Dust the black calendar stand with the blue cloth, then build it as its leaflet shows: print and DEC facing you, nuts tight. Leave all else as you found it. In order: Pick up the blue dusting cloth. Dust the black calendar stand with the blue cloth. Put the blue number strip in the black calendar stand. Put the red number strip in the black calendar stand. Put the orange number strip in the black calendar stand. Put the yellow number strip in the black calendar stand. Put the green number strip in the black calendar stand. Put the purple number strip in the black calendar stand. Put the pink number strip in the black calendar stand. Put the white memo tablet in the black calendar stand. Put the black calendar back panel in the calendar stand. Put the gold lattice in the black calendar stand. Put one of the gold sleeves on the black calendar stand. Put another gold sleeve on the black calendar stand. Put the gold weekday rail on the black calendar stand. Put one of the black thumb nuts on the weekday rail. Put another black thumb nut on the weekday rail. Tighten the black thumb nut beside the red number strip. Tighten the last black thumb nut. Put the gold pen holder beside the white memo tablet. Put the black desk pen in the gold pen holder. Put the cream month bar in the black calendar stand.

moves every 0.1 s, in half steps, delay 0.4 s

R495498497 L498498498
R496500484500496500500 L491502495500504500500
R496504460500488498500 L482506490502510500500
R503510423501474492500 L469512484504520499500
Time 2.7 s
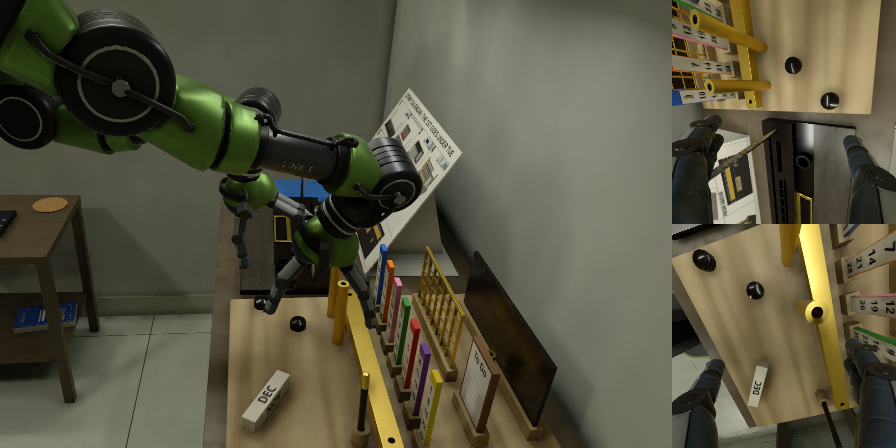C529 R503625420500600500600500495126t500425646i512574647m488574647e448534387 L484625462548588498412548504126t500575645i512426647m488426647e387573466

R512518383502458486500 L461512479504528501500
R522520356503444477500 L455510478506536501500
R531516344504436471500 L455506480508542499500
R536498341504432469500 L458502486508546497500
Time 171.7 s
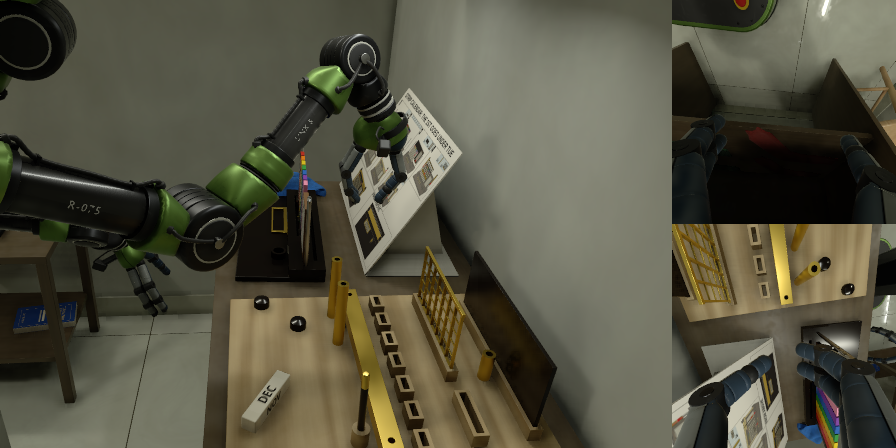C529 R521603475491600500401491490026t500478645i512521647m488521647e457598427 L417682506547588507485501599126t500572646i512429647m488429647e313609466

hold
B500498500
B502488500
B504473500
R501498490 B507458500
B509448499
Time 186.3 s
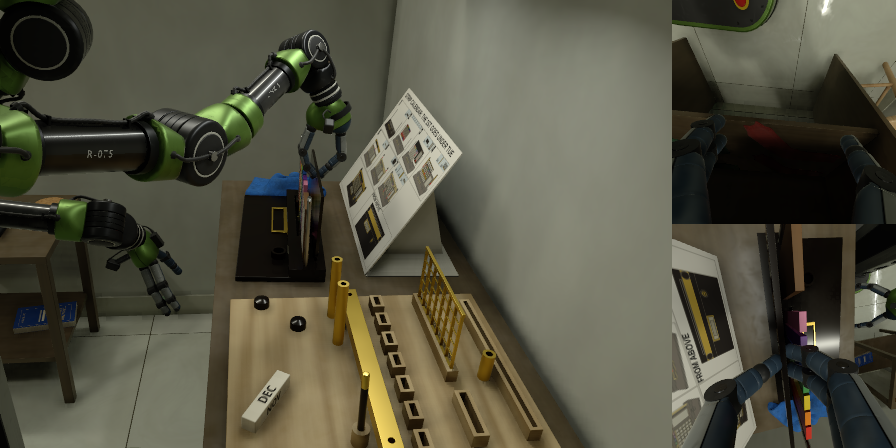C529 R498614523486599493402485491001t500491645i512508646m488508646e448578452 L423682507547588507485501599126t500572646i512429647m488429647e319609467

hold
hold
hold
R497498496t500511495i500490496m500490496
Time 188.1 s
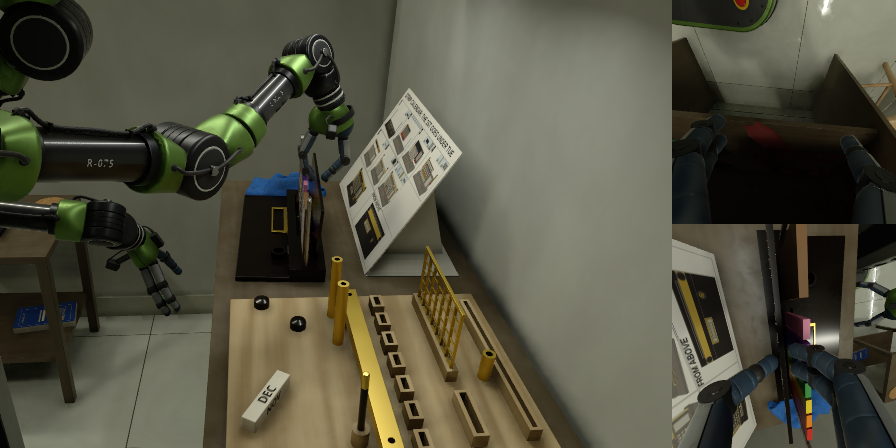C529 R498614521484599497402484490012t500485645i512514647m488514647e448582450 L423682507547588507485501599126t500572646i512429647m488429647e319609467

hold
hold
hold
hold
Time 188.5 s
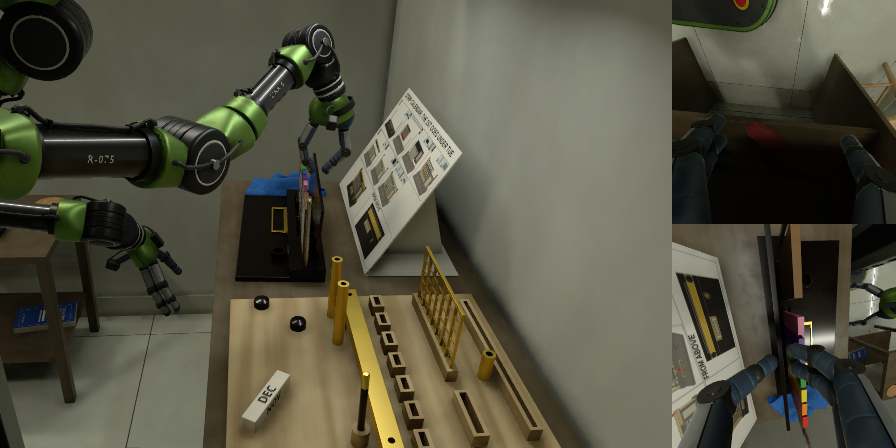C529 R498610521484599497402484490013t500484645i512514647m488514647e449580450 L423682507547588507485501599126t500572646i512429647m488429647e319609467

R498492498 L500494498
R498484498e500484500 L500484498e500486498
R498472498e500472500 L500472498e500474498
R497460496e500458500 L498460498e500458498
R497448496e500448500 L498450498e500450498
R497436496e500440502 L498438498e500442498
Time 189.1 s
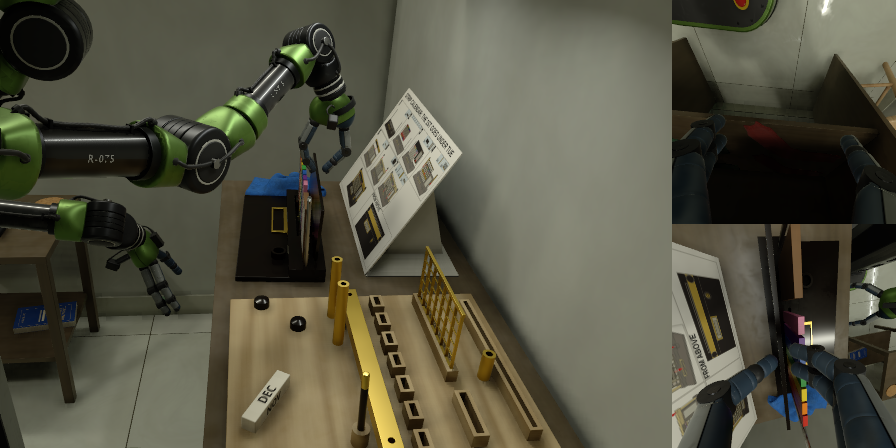C529 R498610521484599497402484490013t500484645i512514647m488514647e449580450 L423682507547588507485501599126t500572646i512429647m488429647e319609467

R498428498e500434502 L500430498e498438498
R498428498e500432502 L499428496e498438498
R498434498e500436502 L499434496e500440498
R497438496e500438502 L497438496e500442498
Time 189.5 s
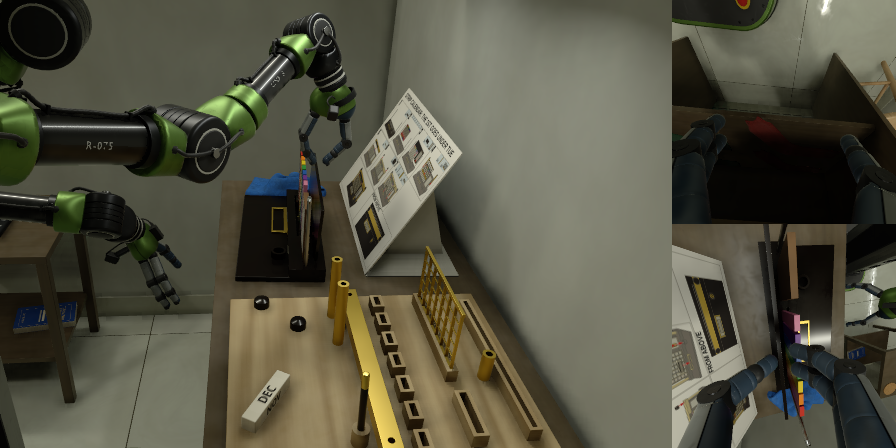C529 R498605521484599497402484490013t500484645i512514647m488514647e449575450 L423677507547588507485501599126t500572646i512429647m488429647e319604467

R499440496e500440500 L498440498e500442498
R499438496e500440500 L500438498e500442498
R500442498e500440500 L500442498e502442498
R498440498e500440500 L500440498e502442498
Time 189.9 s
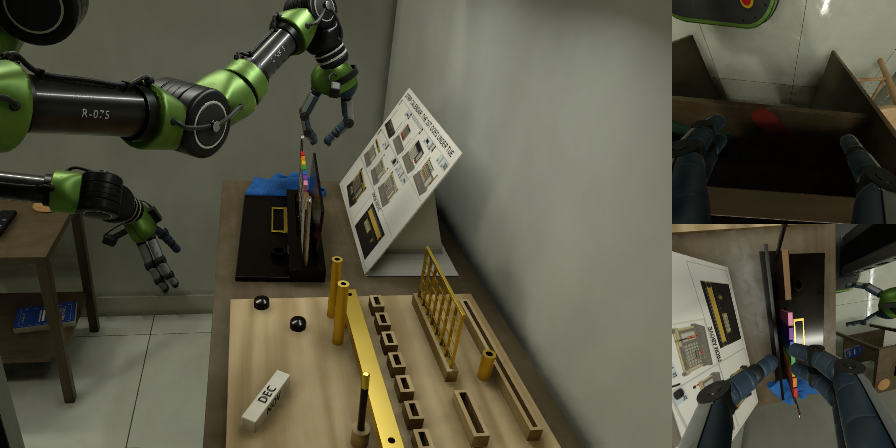C529 R498594521484599497402484490013t500484645i512514647m488514647e449565451 L423666507547588507485501599126t500572646i512429647m488429647e318594467

R498440498e500438502 L498440498e500442498
R497440496e500440500 L498440498e500442498
R497440496e500440500 L497440496e500442498
R497442496e500442500 L499444496e502442498
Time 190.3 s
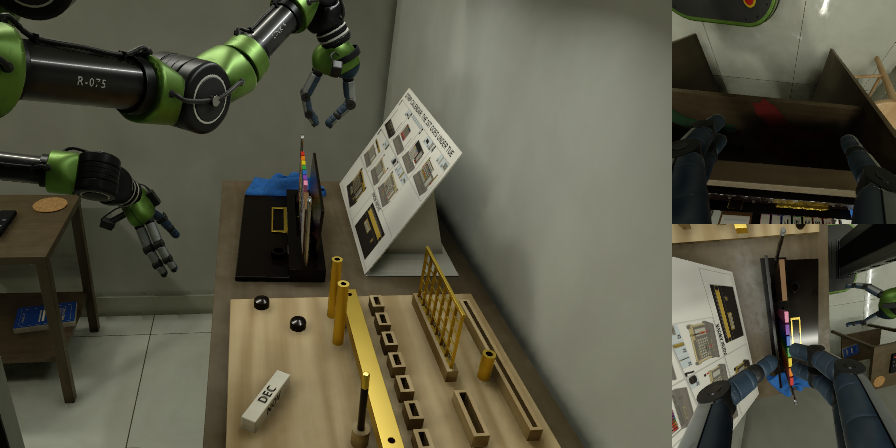C529 R498584521484599497402484490013t500484645i512514647m488514647e449556451 L423657507547588507485501599126t500572646i512429647m488429647e318585467

R498440498e500440500 L499440496e502442498
R498440498e500440502 L500442498e502442498
R498440498e500440502 L500442498e502442498
R497440496e500440500 L498442498e502442498
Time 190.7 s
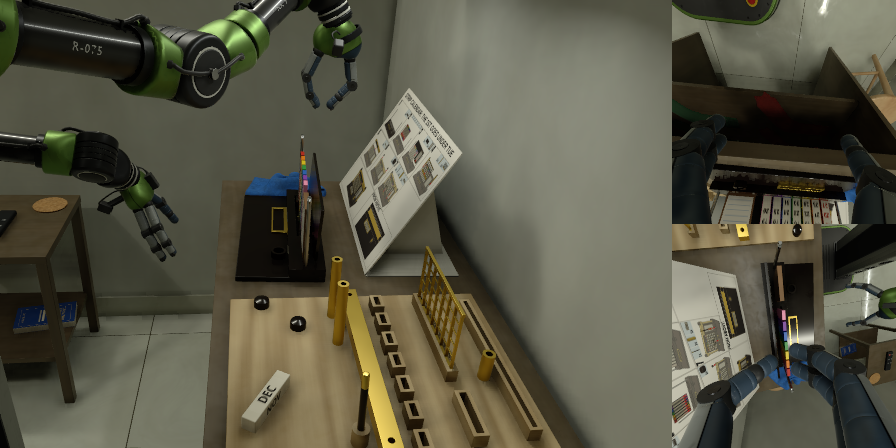C529 R498575521484599497402484490013t500484645i512514647m488514647e449547451 L423648507547588507485500599126t500572646i512429647m488429647e318576467

R497440496e500440500 L497440496e500440498
R497440496e500440500 L497440496e500440498
R497440496e500438500 L499440496e500442498
R498442498e500440500 L500444498e502442498
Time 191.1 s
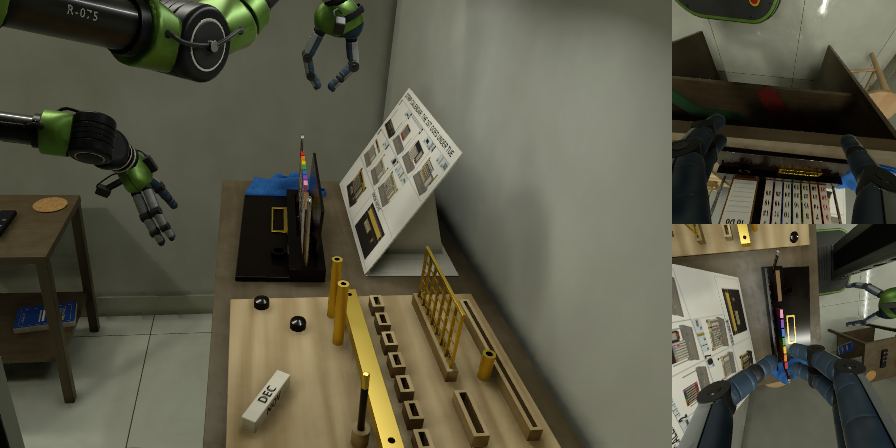C529 R498566521484599497402484490013t500484645i512514647m488514647e449537451 L423639507547588507485501599126t500572646i512429647m488429647e318567467

R498450498e500444500 L500450498e504444497
R498462498e500454500 L498462498e504454497
R497476496 L497474496
hold
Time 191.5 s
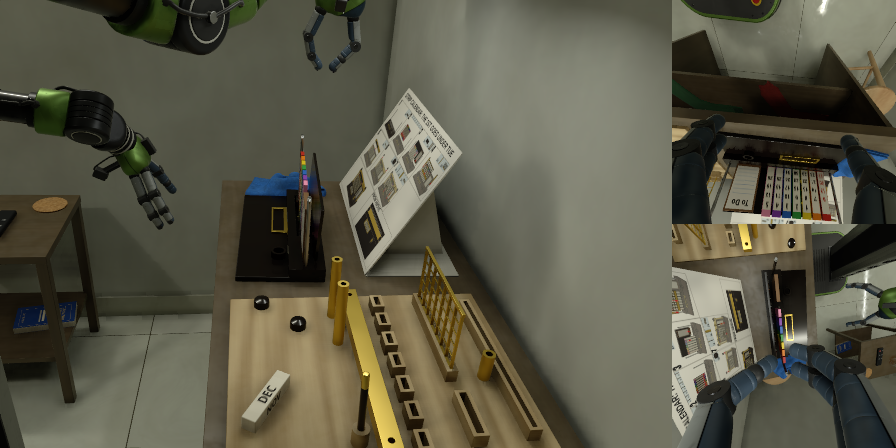C529 R498557521484599497402484490013t500484645i512514647m488514647e449528451 L423630507547588507485501599126t500572646i512429647m488429647e318557467

hold
L500496498
hold
hold
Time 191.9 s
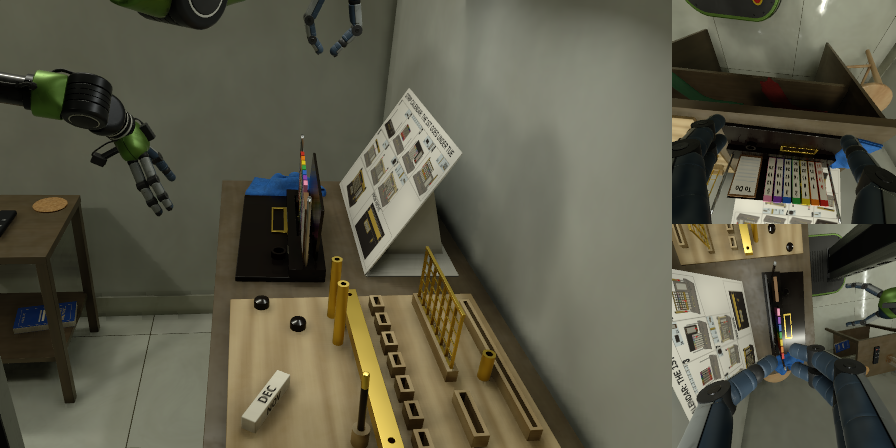C529 R498551521484599497402484490013t500484645i512514647m488514647e449521450 L423623507547588507485501599126t500572646i512429647m488429647e319550467

hold
B500499500
B500490500
B500475500
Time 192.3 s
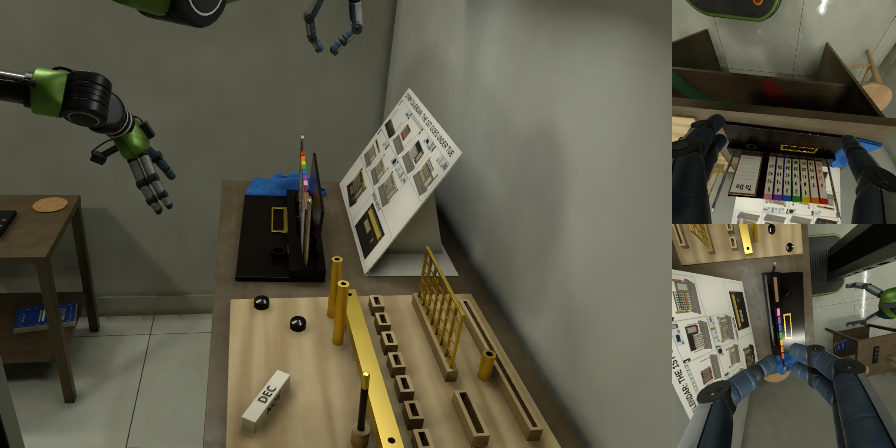C529 R498550521484599497402484490013t500484645i512514647m488514647e449521450 L423623507547588507485501599126t500572646i512429647m488429647e319549467

B500461501
B500455501
B500459500
B500473500
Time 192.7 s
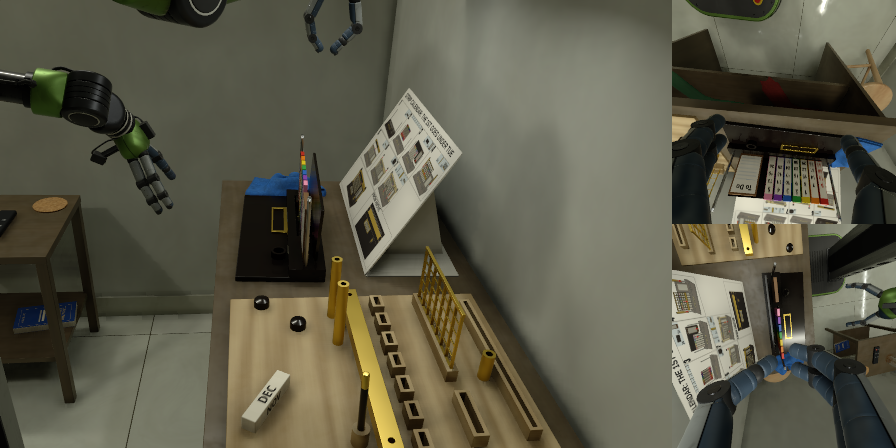C529 R498550521484599496402484490013t500484645i512514647m488514647e449521449 L424623507547588506485501599126t500572646i512429647m488429647e319549466

hold
hold
R493504525
hold
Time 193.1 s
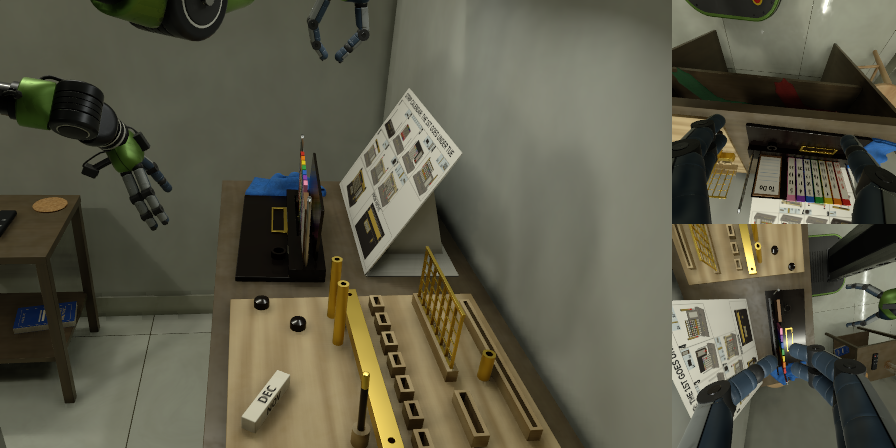C529 R501550502484599497402484490013t500484645i512514647m488514647e451521432 L426622489547588507485500599126t500572646i512429647m488429647e321549451

hold
hold
hold
hold
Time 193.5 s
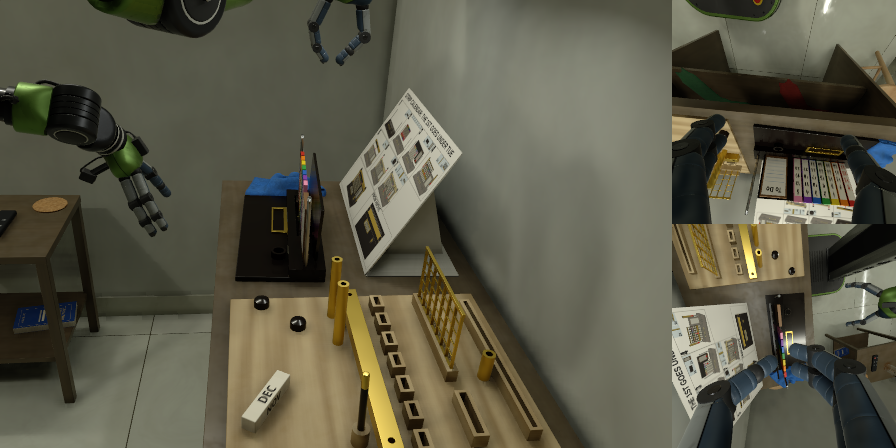C529 R500550502484599496402484490013t500484645i512514647m488514647e452520431 L426623488547588507485501599126t500572646i512429647m488429647e322549446

hold
hold
hold
hold
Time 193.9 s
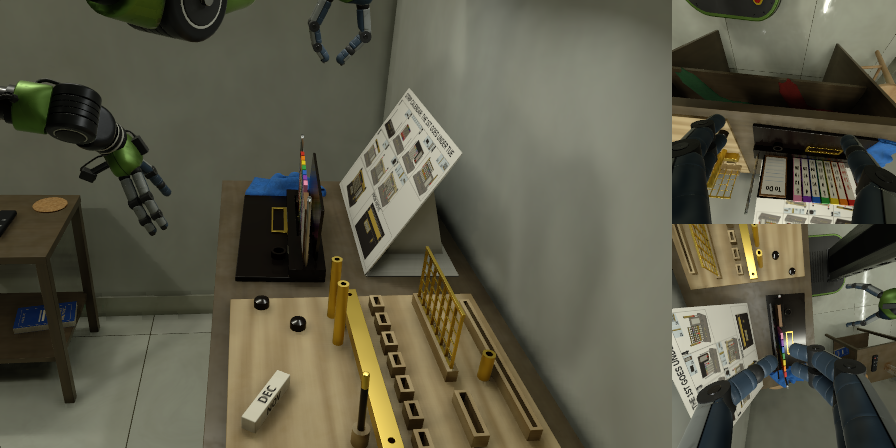C529 R501550500484599497402484490013t500484645i512514647m488514647e452521430 L426622487547588507485500599126t500572646i512429647m488429647e322549447

hold
R512510472t500496500i500504500m500504500
R529524447t500495500i500506500m500505500
R551542416502498498500m500505500
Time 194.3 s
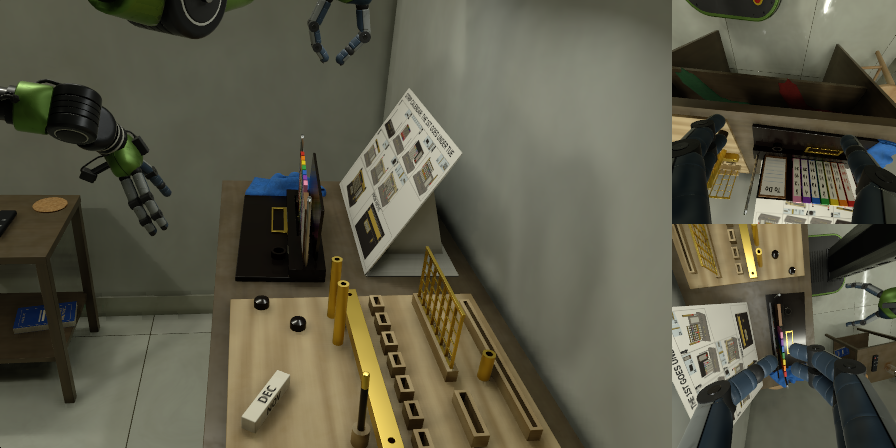C529 R501550502484599496402484490013t500484645i512514647m488514647e452520430 L426623488547588507485501599126t500572646i512429647m488429647e322549447

R566554392
R575562374501498496500
R578564368
R578566366499498496500
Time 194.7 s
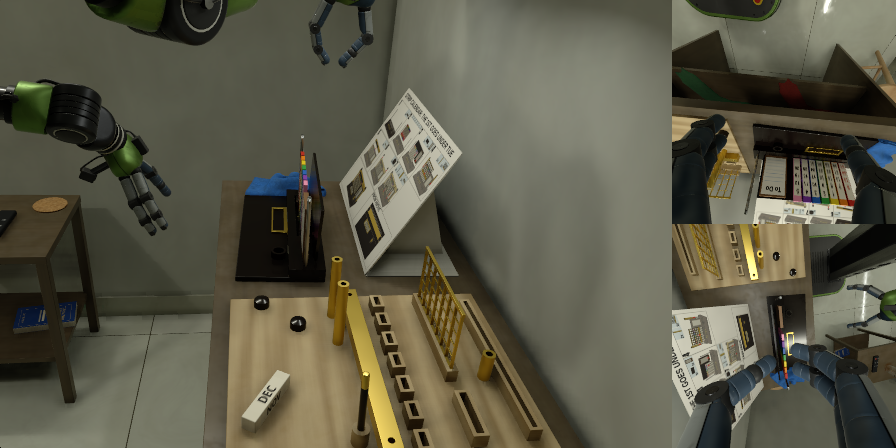C529 R502551499484599497402484490018t500482645i512517647m488517647e452523429 L426622487547588507485501599126t500572646i512429647m488429647e322549447

R578566366499498496500
R578566368501498496500
R578566368
R580566366501498496500
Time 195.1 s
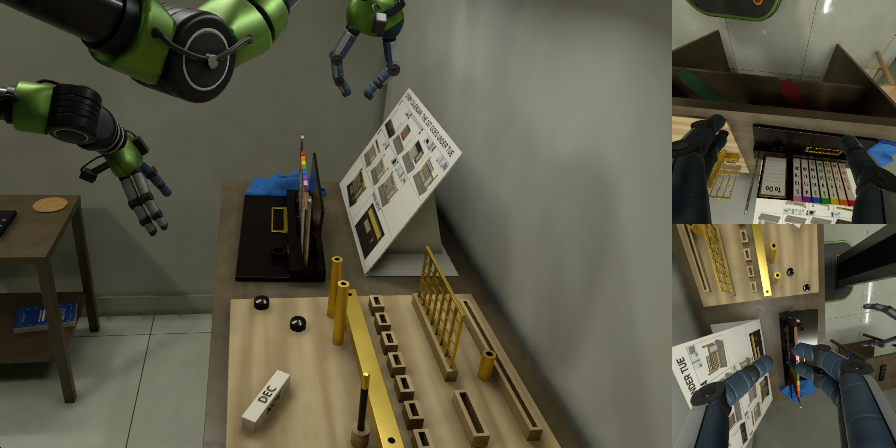C529 R514561481486599497402485489023t500479645i512520647m488520647e456537418 L426622487547588507485501599126t500572646i512429647m488429647e322549447

R580566366
R580566366501498496500
R578566366501498496500
R578566368501498496500
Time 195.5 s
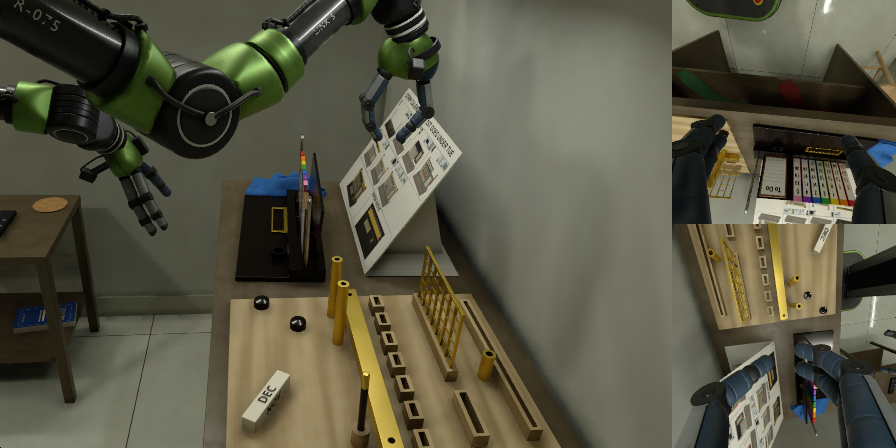C529 R526571461487599498402487488023t500479645i512520647m488520647e459548404 L426623487547588507485501599126t500572646i512429647m488429647e322549447

R575564372501498496500
R567556388
R554546408
R534528441
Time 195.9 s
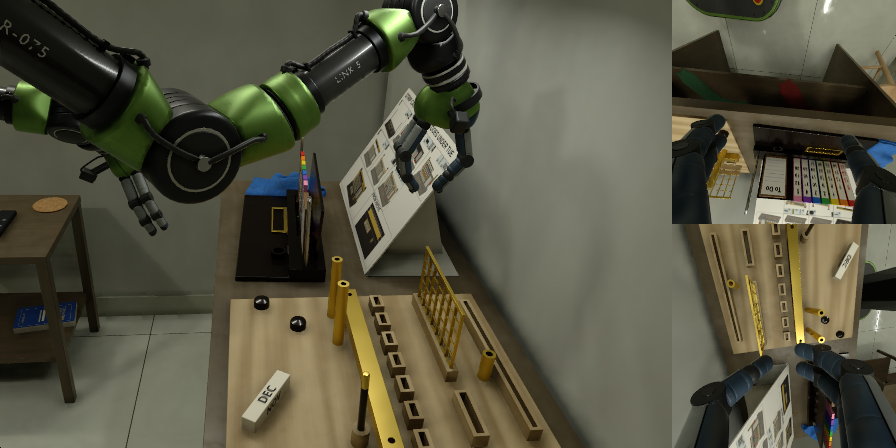C529 R541583438489599498402489486023t500479645i512520647m488520647e463556389 L426622487547588507485501599126t500572646i512429647m488429647e322549447

R518514467
R504504487500500498500
hold
hold
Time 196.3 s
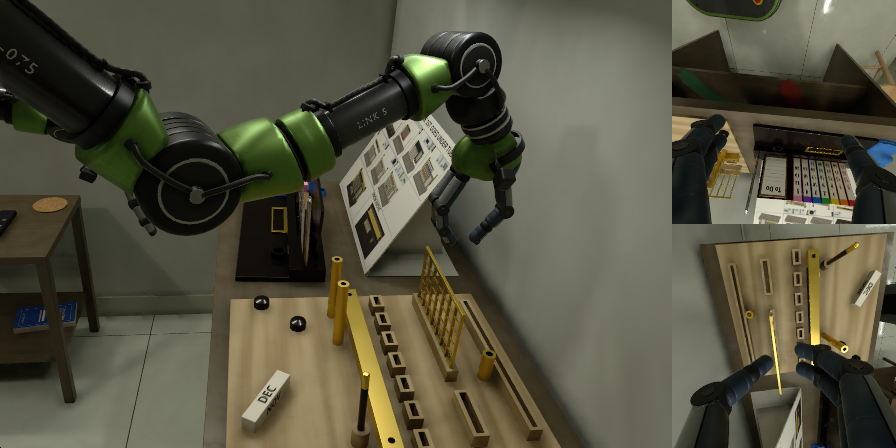C529 R551591422490599499402490486023t500479645i512520647m488520647e464557383 L426622487547588507485501599126t500572646i512429647m488429647e322549447

R495514521
R492534542
R489554566
R487566579500500498500
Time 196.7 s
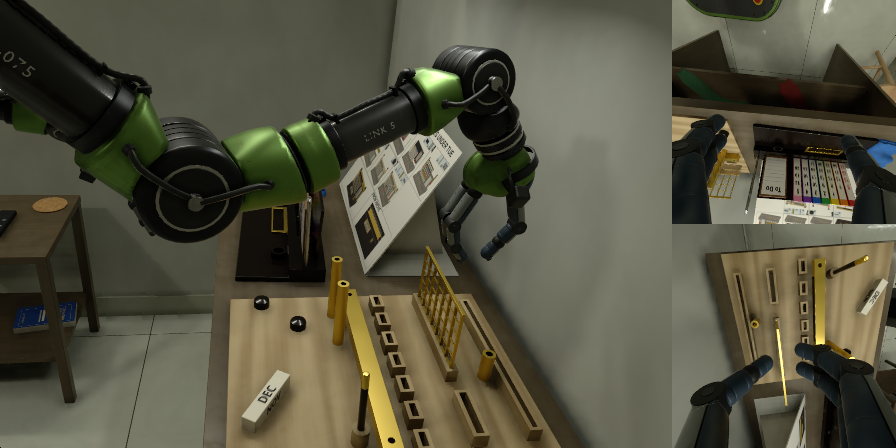C529 R553593418491600499402491486023t500479645i512520647m488520647e465558381 L426622487547588507485501599126t500572646i512429647m488429647e322549447

R484572585
R483574581
R487570562
R492564542
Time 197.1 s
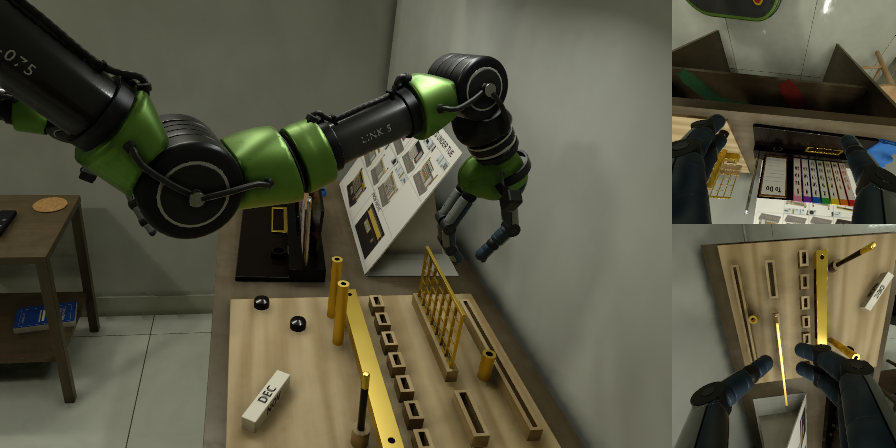C529 R552597423491600499401491486023t500479645i512520647m488520647e465557383 L426622487547588507485500599126t500572646i512429647m488429647e322549447

R495558521
R497550506
R498532500
R498516498
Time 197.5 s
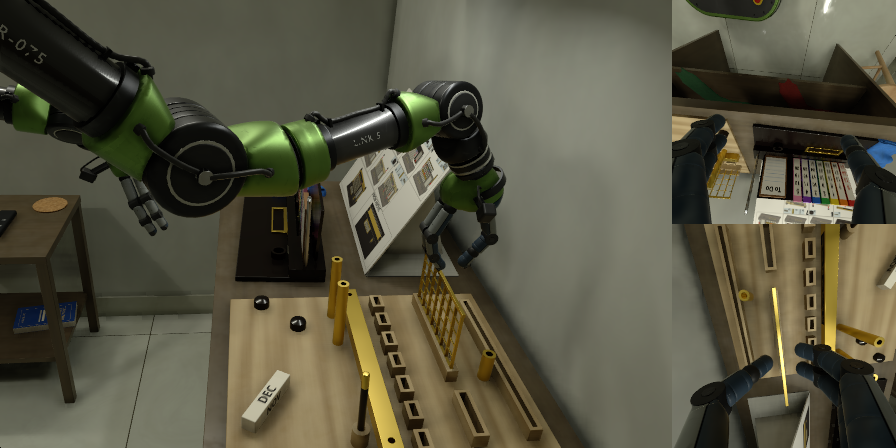C529 R551609436491600498401491486023t500479645i512520647m488520647e464554389 L426622487547588507485501599126t500572646i512429647m488429647e322549447

hold
hold
hold
Rt500503500i500496500m500496500
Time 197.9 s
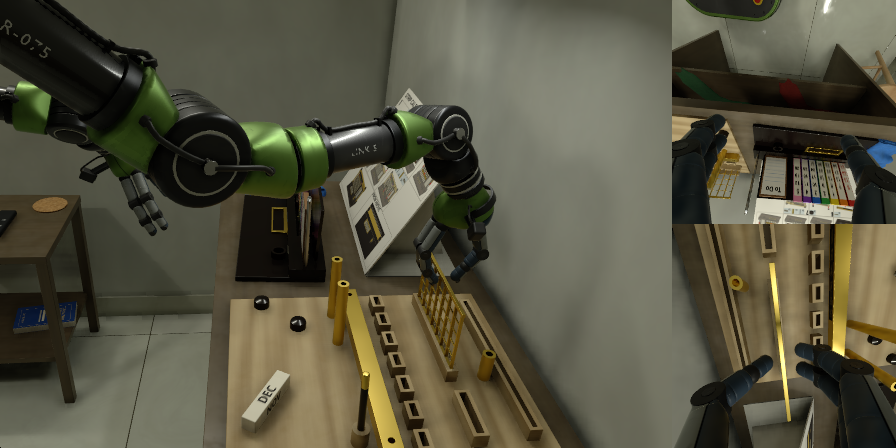C529 R550618438491600498401491486023t500479645i512520647m488520647e465553390 L426622487547588507485501599126t500572646i512429647m488429647e322549447

Rt500504500i500495500m500495500
Ri500495500m500495500
Rt500504500i500495500m500495500
Rt500504500i500495500m500495500
Rt500504500i500495500m500495500
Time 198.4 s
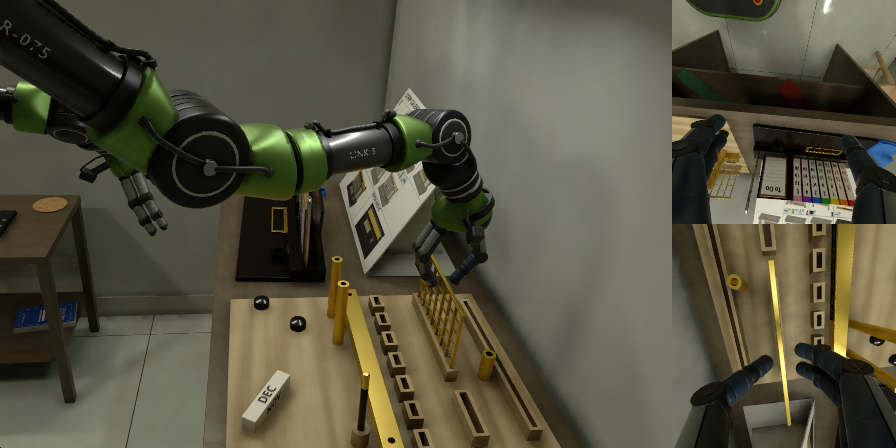C529 R550618438492600499401491486021t500481645i512519647m488519647e465553390 L426622487547588507485501599126t500572646i512429647m488429647e322549447

Rt500504500i500495500m500495500
Rt500504500i500495500m500495500
Rt500504500i500495500m500495500
Rt500502501i500495500m500495500
